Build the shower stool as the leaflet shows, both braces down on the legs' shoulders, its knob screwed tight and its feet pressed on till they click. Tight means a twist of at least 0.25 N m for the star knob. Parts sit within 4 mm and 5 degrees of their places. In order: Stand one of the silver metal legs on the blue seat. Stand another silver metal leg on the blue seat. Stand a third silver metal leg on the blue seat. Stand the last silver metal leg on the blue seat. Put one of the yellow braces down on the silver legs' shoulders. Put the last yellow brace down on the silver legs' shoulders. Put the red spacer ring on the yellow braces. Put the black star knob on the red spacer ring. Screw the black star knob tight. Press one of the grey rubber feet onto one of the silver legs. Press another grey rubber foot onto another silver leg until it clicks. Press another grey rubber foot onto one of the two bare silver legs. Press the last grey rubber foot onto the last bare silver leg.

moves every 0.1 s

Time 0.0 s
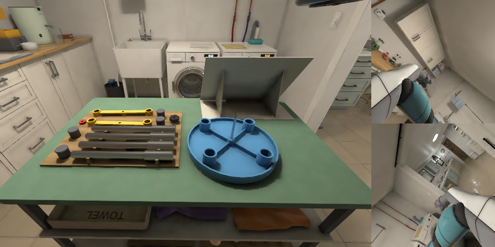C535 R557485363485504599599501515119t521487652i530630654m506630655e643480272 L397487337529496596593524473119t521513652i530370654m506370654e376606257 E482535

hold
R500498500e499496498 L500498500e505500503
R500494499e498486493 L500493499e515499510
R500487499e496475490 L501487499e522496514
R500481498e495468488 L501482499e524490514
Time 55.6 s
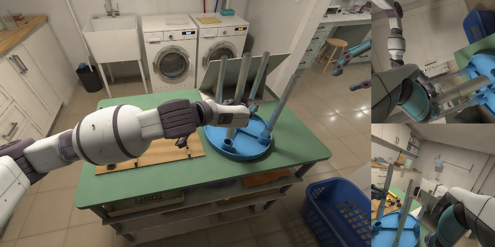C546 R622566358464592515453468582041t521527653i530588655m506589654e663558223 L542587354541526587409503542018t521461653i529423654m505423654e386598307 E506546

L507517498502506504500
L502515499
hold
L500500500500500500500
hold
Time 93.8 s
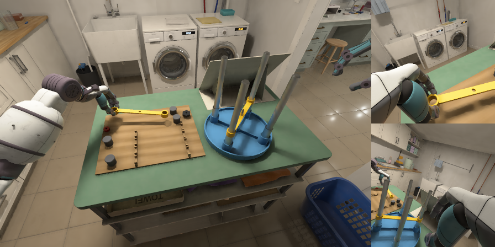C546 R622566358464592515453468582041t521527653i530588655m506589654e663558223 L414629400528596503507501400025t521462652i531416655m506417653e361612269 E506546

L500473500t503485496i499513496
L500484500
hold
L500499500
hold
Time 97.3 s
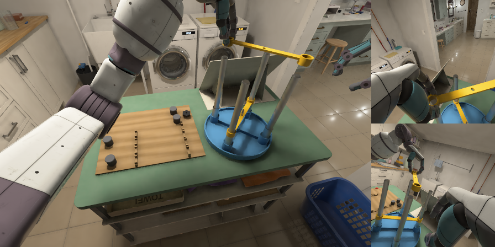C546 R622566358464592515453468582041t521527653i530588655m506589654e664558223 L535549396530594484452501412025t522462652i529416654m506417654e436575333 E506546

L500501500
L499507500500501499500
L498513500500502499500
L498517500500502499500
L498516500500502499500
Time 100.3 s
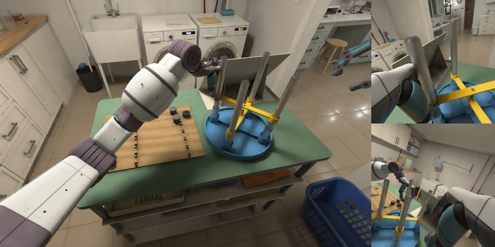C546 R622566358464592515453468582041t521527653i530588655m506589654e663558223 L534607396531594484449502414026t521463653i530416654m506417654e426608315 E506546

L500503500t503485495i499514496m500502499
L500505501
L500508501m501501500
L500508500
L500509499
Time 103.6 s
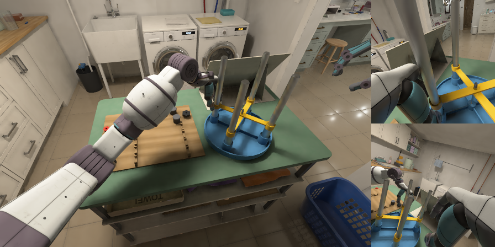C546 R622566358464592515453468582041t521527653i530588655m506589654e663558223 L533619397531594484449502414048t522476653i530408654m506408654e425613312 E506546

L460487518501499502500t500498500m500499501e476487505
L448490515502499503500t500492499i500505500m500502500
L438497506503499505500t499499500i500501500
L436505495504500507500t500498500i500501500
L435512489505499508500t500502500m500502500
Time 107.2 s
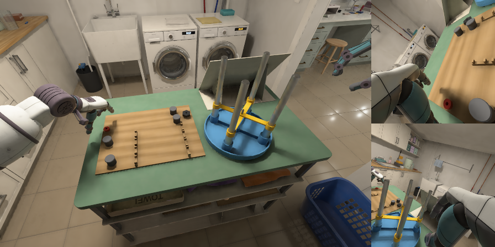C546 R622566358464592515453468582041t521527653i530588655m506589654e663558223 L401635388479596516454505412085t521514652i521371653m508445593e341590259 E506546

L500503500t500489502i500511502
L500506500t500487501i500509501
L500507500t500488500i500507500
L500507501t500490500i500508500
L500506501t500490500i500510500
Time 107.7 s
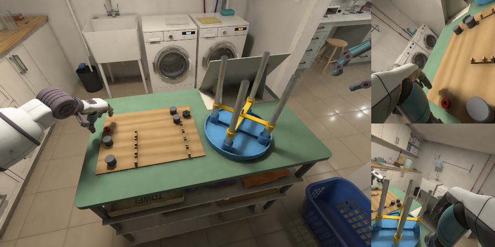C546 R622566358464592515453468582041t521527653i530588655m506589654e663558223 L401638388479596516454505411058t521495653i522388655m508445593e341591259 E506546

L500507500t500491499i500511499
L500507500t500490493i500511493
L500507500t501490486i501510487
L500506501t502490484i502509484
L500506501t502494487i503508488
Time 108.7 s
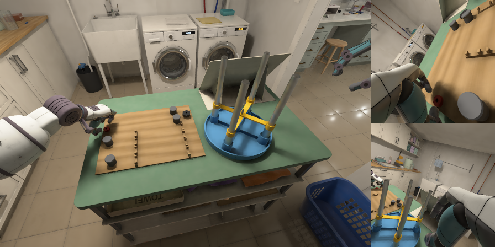C546 R622566358464592515453468582041t521527653i530588655m506589654e663558223 L401648388480597516454505411022t524471633i525412635m508445592e343595258 E506546

L500514500t500499500i500503499
L500509500t500501501i500499501
L500503500
Li500499500m500499500
hold
Lt500498500i500503500
Lt500494500i501506500
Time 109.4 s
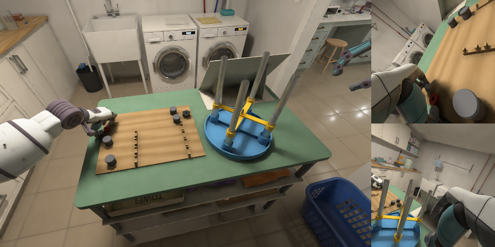C546 R622566358464592515453468582041t521527653i530588655m506589654e663558223 L402651388480597516454505412022t524472634i525412635m508445593e343596258 E506546

Lt500491500i501509500
Lt499490500i501510500
Lt500492500i501505500
Lt500505499i500500499
Lt501504498i501502498m500500498
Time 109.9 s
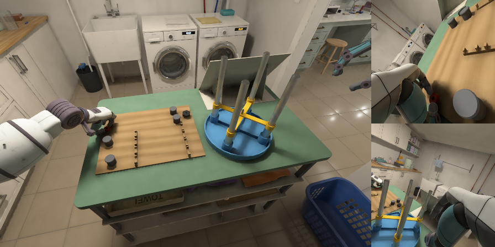C546 R622566358464592515453468582041t521527653i530588655m506589654e663558223 L402650388480597516454505412010t524463635i526420636m508445593e343596258 E506546

Lt501501498i501505498m500501496
L500501500t501497498i501506498
L500501500t500496499m500500496
Lt500496499i501505499m500500496
L500501500t500496499m500500496
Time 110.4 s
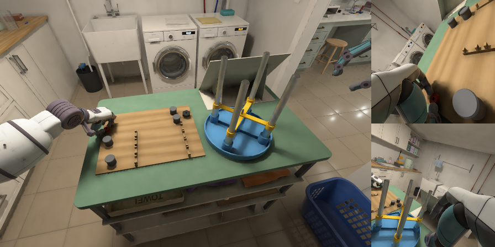C546 R622566358464592515453468582041t521527653i530588655m506589654e663558223 L402651388480597516454505412010t525465633i527423634m508446587e343596258 E506546

Lm500500496
Li500506498m500500496
hold
Lm500500496
hold
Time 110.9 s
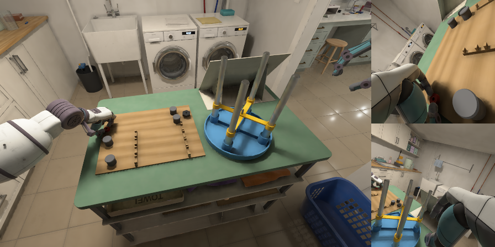C546 R622566358464592515453468582041t521527653i530588655m506589654e663558223 L402650388480597516454505412009t525464633i526423635m509446581e343596258 E506546

hold
L499494500m500498499
L500485500
L502471500
L509463499500502500500t500496499i501506498
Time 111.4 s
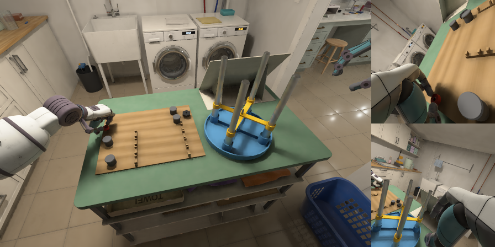C546 R622566358464592515453468582041t521527653i530588655m506589654e664558223 L402645388480597516454505411010t525464633i526424635m509444579e342594258 E506546

L528463497500508500500
L548470495500514500500
L560478494500517500500
L564482494499518500500
L565483493499519500500
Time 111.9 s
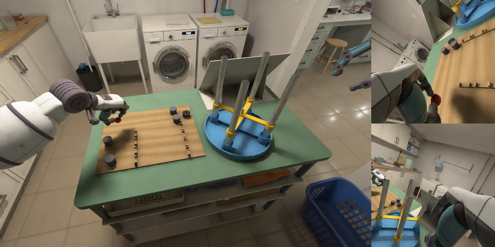C546 R622566358464592515453469582041t521527653i530588655m506589654e663558223 L425630385483596521435505424010t524464634i527425635m509444579e347595267 E506546

L565483493499519500500
L565484493500519499500
L565484493499518499500
L565484494499518499500
L565483494499519499500
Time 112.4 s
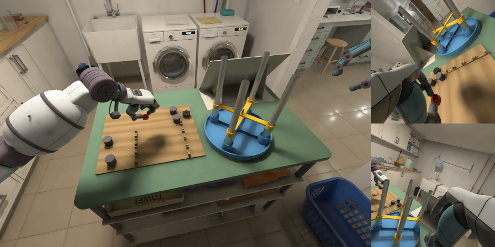C546 R622566358465592515453469582041t521527653i530588655m506589654e663558223 L459621381491596525414505450010t524464634i527425635m509444579e360600283 E506546

L564484494500519499500
L564483494500518499500
L564484493499518500500
L565483493499519500500
L565484494500518499500
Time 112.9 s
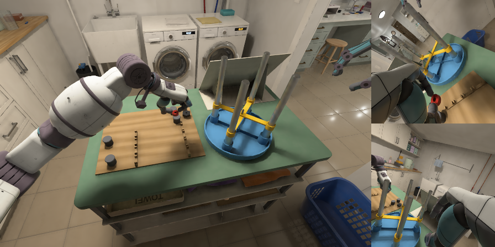C546 R622566358465592515453469582041t521527653i530588655m506589654e664558223 L489614378498597526403504477010t524464634i527425635m509444579e381602301 E506546

L564485496500517499500
L562488498500514499500
L559491500500511500500
L554495503500508500500
L549497505500505499500
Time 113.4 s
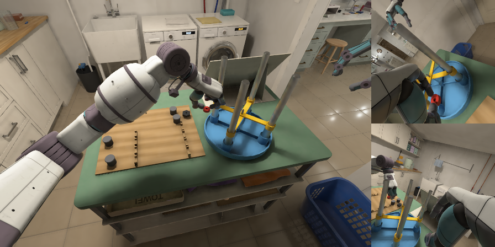C546 R622566358464592515453469582041t521527653i530588655m506589654e663558223 L523607376505597525400504504010t524464634i527425635m509444579e406600315 E506546

L546500506500503499500
L545501508
L545502509
L545503509
L544503509
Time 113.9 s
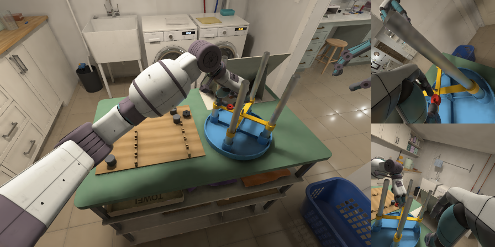C546 R622566358465592515453469582041t521527653i530588655m506589654e663558223 L547608379506597524400505507010t524464634i527425635m509444579e427598322 E506546

L541505509
L530509507
L517513504
L505511502
hold
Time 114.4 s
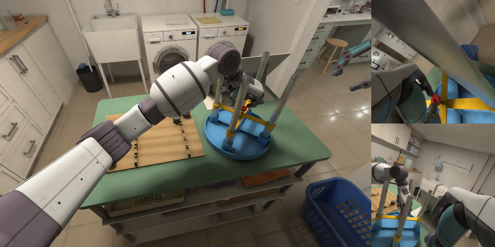C546 R622566358464592515453468582041t521527653i530588655m506589654e663558223 L561613382506597525400505507010t524464634i527425635m509444579e438598323 E506546

hold
L500500500
hold
L502501500501500500500
L502501500502500501500
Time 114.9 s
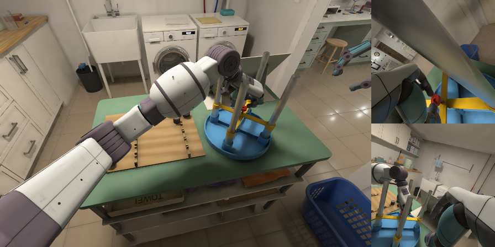C546 R622566358464592515453468582041t521527653i530588655m506589654e663558223 L561613382506596526400505507010t524464634i527425635m509444579e438598323 E506546

L501503500502500501500
L500505501
L500509500
L500511500
L500512500
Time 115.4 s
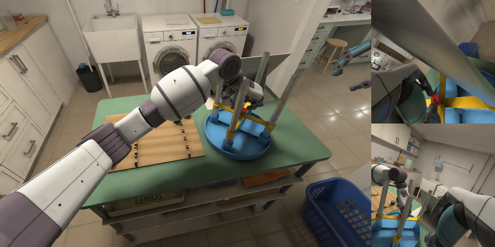C546 R622566358464592515453468582041t521527653i530588655m506589654e663558223 L561615382506596527400504507010t524464634i527425635m509444579e438600322 E506546

L500511500
L500507500
L500503500
hold
hold
Lt500497499i501503499
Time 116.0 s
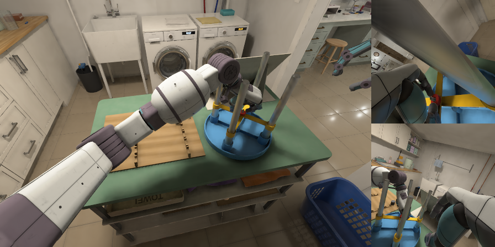C546 R622566358464592515453468582041t521527653i530588655m506589654e663558223 L561619382506596527400504507010t524464634i527425635m509444579e438601321 E506546

Lt499500500i500501500
Lt500501500i500499500
hold
Lt501502500i500498500
Lt500503500i499494500m500501505
Lt500506501i499491500m500502509
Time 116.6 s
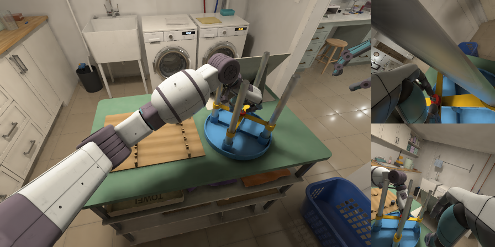C546 R622566358464592515453468582041t521527653i530588655m506589654e663558223 L561619382506596527400504507013t524467634i526422635m509444580e438601321 E506546

Lt500508500i499489500m500502509
Lt500509501i499490500m500500507
Lt500505499m500500505
Lt500501499m500500504
hold
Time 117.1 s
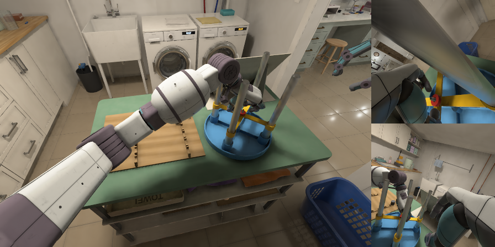C546 R622566358464592515453468582041t521527653i530588655m506589654e663558223 L561619382506596527400504507029t524476634i525409636m508446591e438601321 E506546

L500499500
hold
L500499500
hold
L500492500
L500479500e499488507
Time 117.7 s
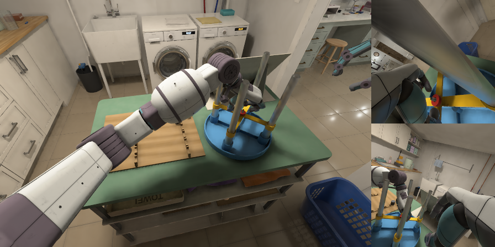C546 R622566358464592515453468582041t521527653i530588655m506589654e663558223 L561618382506596527400504507028t524476633i525409636m508446593e438601322 E506546

L488471498
L467475493
L449484489
L439490487
L435494488499498500500t500503504i499497503
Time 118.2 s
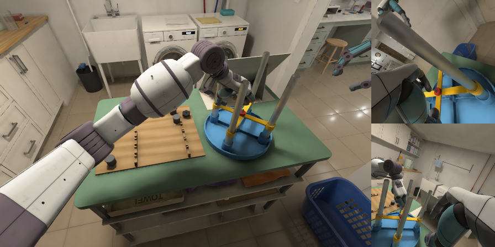C546 R622566358464592515453468582041t521527653i530588655m506589654e663558223 L544607379506596528400504507028t524475633i525409636m508446593e422598321 E506546

L434497489499494500500t499504505i499496504
L443500493498488500500
L457503498497482500500t498501502
L472505502497478500500
L482506505498476500500t500499500
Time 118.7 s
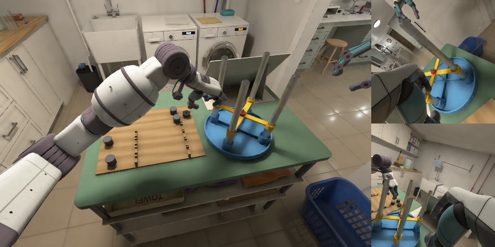C546 R622566358464592515453468582041t521527653i530588655m506589654e664558223 L519607376502596526401505487034t523479638i524405639m508446593e401602313 E506546

L486506506498475500500t501500500
L486507506498476500500
L486507507498476500500
L486508510498476500500
L487511514498476500500
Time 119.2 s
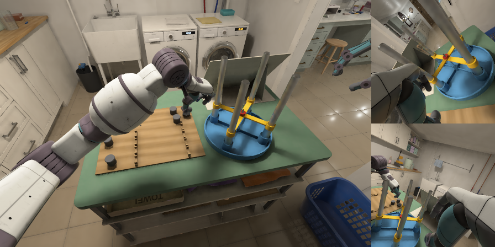C546 R622566358464592515453468582041t521527653i530588655m506589654e664558223 L510611380491598520418504443034t523479638i524405639m508446593e400606310 E506546

L488514519498476500500
L488518526499476501500
L488522532499476501500
L490526539499476500500
L490529544499477500500e522502507
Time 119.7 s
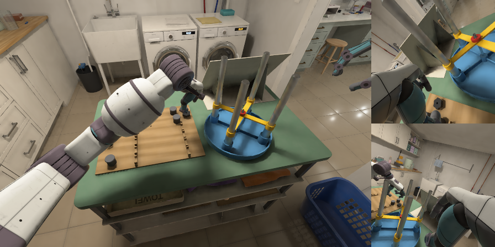C546 R622566358464592515453468582041t521527653i530588655m506589654e663558223 L504620394486598510449502414034t523479638i524405639m508446593e408609310 E506546

L492528543499480501500
L494523536500485501500
L497515524500490500500
L499506511
hold
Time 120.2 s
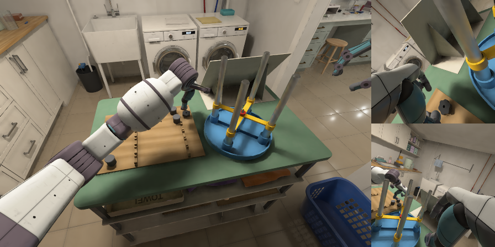C546 R622566358464592515453468582041t521527653i530588655m506589654e663558223 L501630409484599504471499404034t523479638i524405639m508446593e416609312 E506546

hold
hold
Lt500501501i499499502m500500501
Lt501506507i500491509m499498514
Lt501518514i502479515m498485539
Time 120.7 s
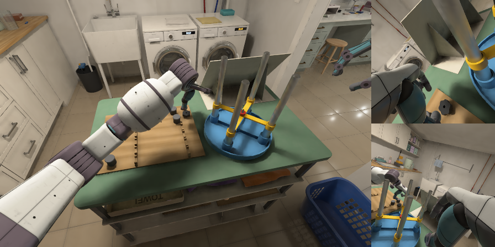C546 R622566358464592515453468582041t521527653i530588655m506589654e663558223 L501630409484599505471500404037t524481641i523401643m508446597e416609312 E506546

Lt497527513i504472511m497450556
Lt497526506i506478504m498435545
Lt499516499i505489499m499448519
Lt500507498m500472501
Lm500485499
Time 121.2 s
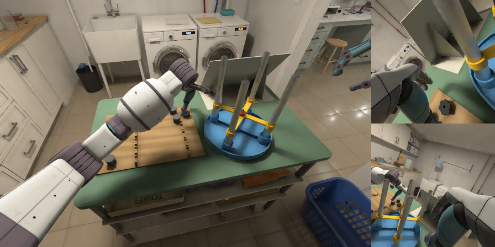C546 R622566358464592515453468582041t521527653i530588655m506589654e663558223 L501630409484599505471500404118t522513652i530371654m505378654e416609312 E506546

hold
hold
L500504500t500492502i500504501m501507500
L500507500t500488502i500507501m501511500
L500510500t500486501i500509500m500512500
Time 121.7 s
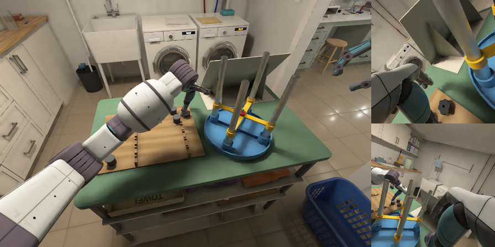C546 R622566358464592515453468582041t521527653i530588655m506589654e663558223 L501631409484599505471500404109t522507653i530378656m506377654e416610312 E506546

L500508500t500488500i500506499m500510500
L500509500t500490500m500510500
L500509500t500490500i500504499m500511500
L499509500t500490500i500507499m500511500
L499509500501499501500t500490500i500509500m500511500
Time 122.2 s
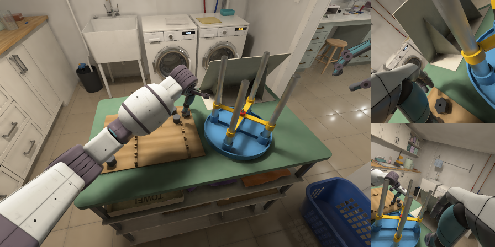C546 R622566358464592515453468582041t521527653i530588655m506589654e663558223 L501635409484599505471500404078t522489653i530388655m506394654e416612311 E506546

L500510500t500491500i500510500m500511500
L500513499500500500500t500498500i500510500m500505500
L500517500t500499500i500511500m500504500
L500520500t500498500i500505500
L500515500i500504500
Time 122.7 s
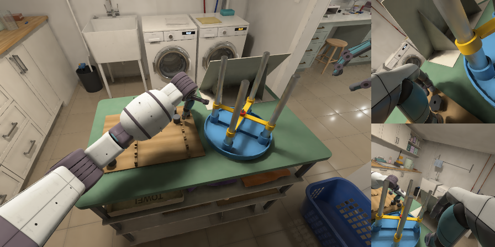C546 R622566358464592515453468582041t521527653i530588655m506589654e663558223 L501643409483598505471500404058t522482653i530403655m506404654e416614309 E506546

Lt500501500i500501500
Lt500496500i500504500m500502500
Lt500499500i500501500m500501500
Lt500495500i500504500m500504500
Lt500494500i500507500m500507500
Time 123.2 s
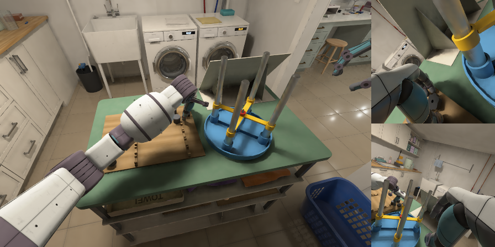C546 R622566358464592515453468582041t521527653i530588655m506589654e663558223 L501644409483598505471500404053t522479654i530406655m506406654e416615308 E506546

Lt500490500i500510500m500510500
Lt500489500i500511500m500511500
Lt500494500i500506500m500505500
Lt500499499i500503499m499500500
L500498500t501492498i500506498m500501499
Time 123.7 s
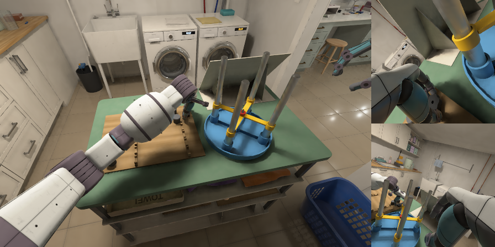C546 R622566358464592515453468582041t521527653i530588655m506589654e663558223 L501644409483598505471500404038t521473654i530414655m506417655e416615308 E506546

L500494500t501485496i500510497m500503498e498495503
L500485500t502481496i500512497m500505498e498493506
L500480500e499492506
L501479500i500513497e500493506
L500480501
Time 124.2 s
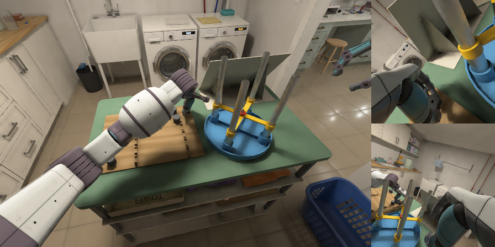C546 R622566358464592515453468582041t521527653i530588655m506589654e663558223 L501639409483598505471500404035t521471653i530415655m505417654e416612310 E506546

L500489500
hold
hold
hold
R496512506501497500500t500504500i500497500m500497500 L501488498500502500500
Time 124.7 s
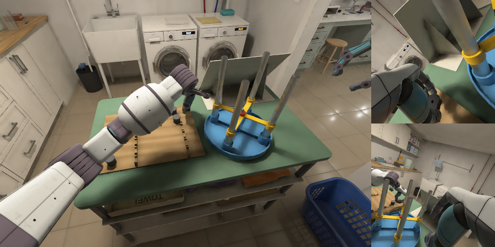C546 R622566358464592515453468582041t521527653i530588655m506588654e663558223 L501634409483598505471500404035t521472653i530415655m505418654e416611311 E506546

R491527513501494501500t500506500i500495500m500495500 L503478494500506500500
R485543521502491501500i500495500 L506475488500513500500
R482552526503490501500t500505500i500495500m500495500 L508482483500519500500
R479558529503489501500t500504500i500495500m500495500e481538534 L510483478500522500500
R479558529503488501500t500504500i500495500m500495500e477536537 L510482476499524500500
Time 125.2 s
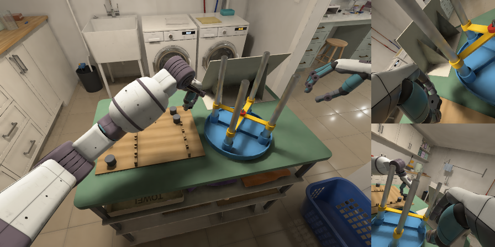C546 R614590369460591512440464572025t522535653i530580655m506580654e657573236 L505623401485598511445501416035t521472653i531415655m505418654e410608311 E506546

R479558529503488501500t500504500i500495500m500495500e474535539 L511481475499525500500
R480558529503488501500t500504500i500495500m500495500e470534539 L511480476499525499500
R479561529503488500500t500504500i500495500m500495500e468532541 L511483475498525499500
R479557529503489500500t500504500i500495500m500495500e467527540 L511481477499525499500
R479551522503491500500t500504500i500495500m500495500e471522532 L510482476499525500500
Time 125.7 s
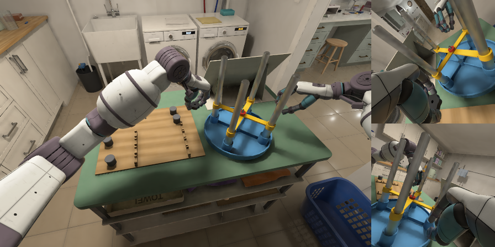C546 R603620384456589508427459555011t522541653i530572655m506573654e642590256 L510614388490598516415500448035t521471653i531415655m505418654e404604312 E506546

R479543514502494500500t499505500i500494500m500495500 L511482476499525500500
R480535506501496499500t499505500i500494500m500495500 L511481475498525499500
R481531501t500505500i500494500m500495500 L512482475498525499500
R482526498t500505500m500495500 L517481478499525500500
R482523497501500500500t500505500m500497500 L524484481499523500500
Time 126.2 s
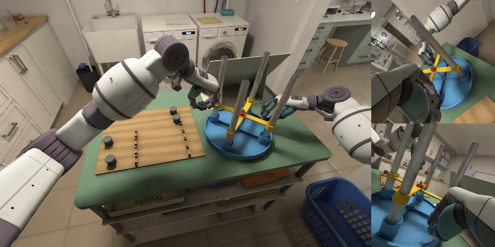C546 R593637386456589506424459551000t521548654i530565655m506565655e634599263 L517605377498598519401500489035t521471653i531415655m505418654e404599315 E506546

R489515497t501508497i500494497m500497498 L535489488498519500500t503483496i499513497m501504499
Rt502517494i499489495m500495497 L543493495498513500500
R501500500t503527488i499481491m501491495 L547497502499508500500
Rt505535483i499476488m501490495 L547500506
L546502509
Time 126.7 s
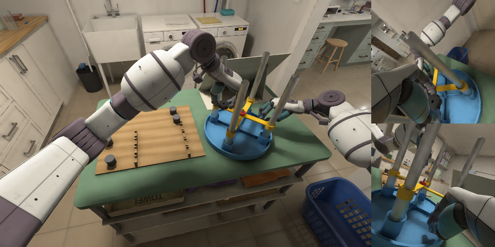C546 R591640386455589507424458550000t521554652i530564654m507561652e632601262 L539602375501598517400499507035t522471653i530414655m506418654e421595323 E506546

L546503509
L545504509
L542504509
R500500500 L530508507
L517513504
